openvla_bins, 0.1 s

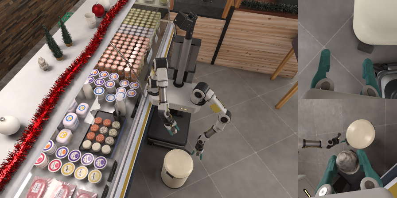R 182 230 1411, 43 72 54, -79 59 -15, 41. L 434 520 1797, -10 87 48, -80 -36 48, 71. Camera 2007, 3 -61 -79

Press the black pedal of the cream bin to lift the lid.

128 133 133 128 128 128 111 128 132 134 128 128 128 252
